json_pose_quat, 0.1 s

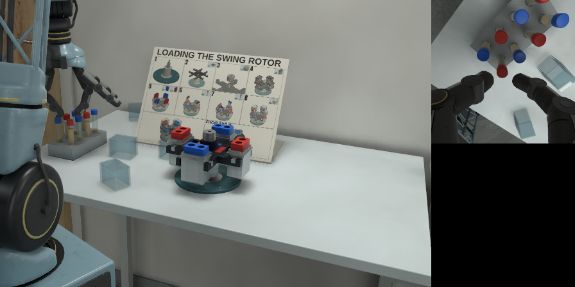R 438 426 137, 5 -2 -100, 89 -45 5, 25, tips 0 -25 175, 30 124 157, 0 23 178, -30 123 159. Base. Camera -213 -663 514, 70 61 -36, 67 -74 3
{"arm": {"position": [0.438, 0.426, 0.137], "rotation": [0.022, 0.852, 0.523, 0.015], "gripper": 0.025, "thumb": [0.000, -0.025, 0.175], "index": [0.030, 0.124, 0.157], "middle": [0.000, 0.023, 0.178], "ring": [-0.030, 0.123, 0.159]}, "base": [0.000, 0.000, 0.000]}

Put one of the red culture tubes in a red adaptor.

{"arm": {"position": [0.438, 0.426, 0.135], "thumb": [0.000, -0.025, 0.176], "index": [0.030, 0.125, 0.157], "middle": [0.000, 0.024, 0.178], "ring": [-0.030, 0.125, 0.157]}}
